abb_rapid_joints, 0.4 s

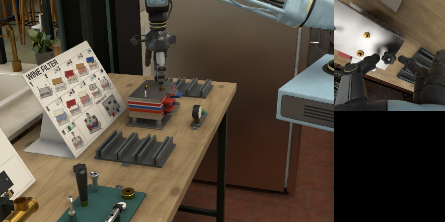R joints -31 68 -66 92 68 67 -7, 781 -106 135, 0 0 -100, 70 -71 0, 49, tips 0 -38 176, 30 122 159, 0 35 178, -30 122 159. Torso joints 630. Camera -209 1205 684, 54 -74 -39, -81 -58 -2
MoveAbsJ [-30.9,68.3,-65.9,92.2,67.6,66.9,-6.8], vmax, fine, tool0;
g_MoveTo 49.5;
Set_thumb [0.0,-37.9,175.7];
Set_index [30.3,122.2,159.2];
Set_middle [0.0,34.9,177.6];
Set_ring [-30.3,122.0,159.4];
Set_torso [629.7];

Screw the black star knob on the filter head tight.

MoveAbsJ [-28.9,64.8,-61.0,92.1,62.9,63.3,-45.9], vmax, fine, tool0;
g_MoveTo 49.8;
Set_thumb [0.0,-37.7,175.7];
Set_index [30.3,126.0,155.4];
Set_middle [0.0,35.2,177.4];
Set_ring [-30.3,125.0,156.5];
